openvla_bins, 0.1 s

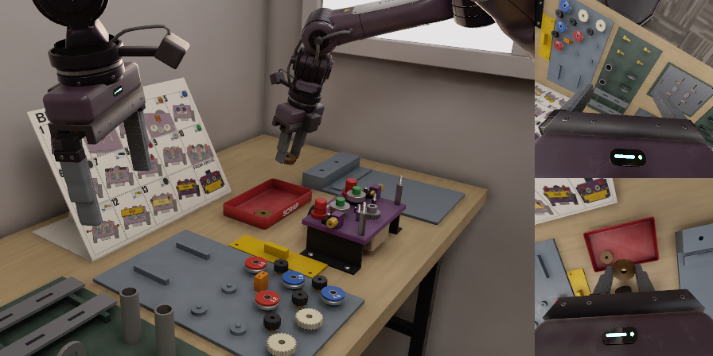R 46 -51 1208, -22 85 49, 66 -23 71, 39. L -163 7 596, 8 88 46, -23 46 -86, 110. Base. Camera 541, 3 -93 -38

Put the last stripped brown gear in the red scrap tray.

124 143 137 132 122 128 76 128 128 128 128 128 128 255 128 128 128
